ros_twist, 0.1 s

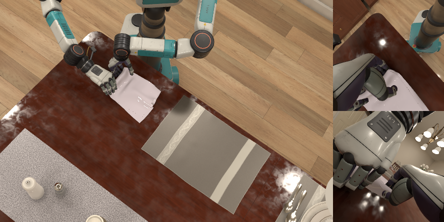R 421 -254 39, 37 40 -84, 57 61 55, 0, tips 15 36 122, 21 52 120, 4 50 124, -13 48 120, -28 50 106. L 339 -185 33, 37 40 -84, 57 61 55, 40, tips 15 -19 122, 21 -75 123, 4 -75 123, -12 -75 120, -28 -77 107. Camera 1191 -333 1557, -38 18 -91, 17 98 12

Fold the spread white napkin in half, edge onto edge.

right_twist: {linear: {x: 0.000, y: 0.000, z: 0.000}, angular: {x: 0.00, y: 0.00, z: 0.00}}
right_gripper: {position: 0.000}
right_thumb: {thumb_x: 0.000, thumb_y: 0.000, thumb_z: 0.000}
right_index: {index_x: 0.000, index_y: 0.000, index_z: 0.000}
right_middle: {middle_x: 0.000, middle_y: 0.000, middle_z: 0.000}
right_ring: {ring_x: 0.000, ring_y: 0.000, ring_z: 0.000}
right_little: {little_x: 0.000, little_y: 0.000, little_z: 0.000}
left_twist: {linear: {x: 0.000, y: 0.000, z: 0.000}, angular: {x: 0.00, y: 0.00, z: 0.00}}
left_gripper: {position: 0.040}
left_thumb: {thumb_x: 0.000, thumb_y: 0.000, thumb_z: 0.000}
left_index: {index_x: 0.000, index_y: 0.000, index_z: 0.000}
left_middle: {middle_x: 0.000, middle_y: 0.000, middle_z: 0.000}
left_ring: {ring_x: 0.000, ring_y: 0.000, ring_z: 0.000}
left_little: {little_x: 0.000, little_y: 0.000, little_z: 0.000}
